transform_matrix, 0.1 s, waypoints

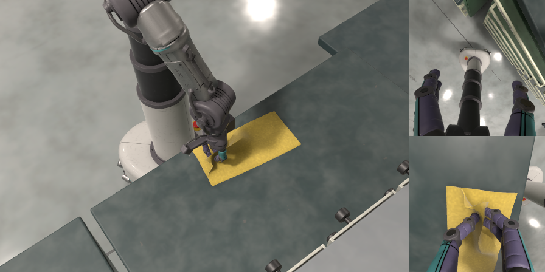R 252 -414 907, -3 2 -100, -73 68 4, 1, tips 0 -2 98, 8 11 98, -8 10 98. L 276 -9 1087, 0 0 -100, 0 -100 0, 83, tips 0 50 96, 8 -49 97, -8 -49 97. Camera 372 -890 1692, -16 55 -82, 98 17 -8
right matrix: -0.684 -0.729 -0.027 0.252 -0.730 0.683 0.024 -0.414 0.001 0.036 -0.999 0.907; gripper: 0.001; thumb: 0.000 -0.002 0.098; index: 0.008 0.011 0.098; middle: -0.008 0.010 0.098
left matrix: 1.000 0.000 0.000 0.276 0.000 -1.000 0.001 -0.009 0.000 -0.001 -1.000 1.087; gripper: 0.083; thumb: 0.000 0.050 0.096; index: 0.008 -0.049 0.097; middle: -0.008 -0.049 0.097

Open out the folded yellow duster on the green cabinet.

right matrix: -0.683 -0.730 -0.003 0.258 -0.730 0.683 0.005 -0.420 -0.002 0.005 -1.000 0.926; thumb: 0.000 0.002 0.096; index: 0.008 0.000 0.097; middle: -0.008 0.001 0.097
left matrix: 1.000 0.000 0.000 0.275 0.000 -1.000 0.000 -0.009 0.000 0.000 -1.000 1.087
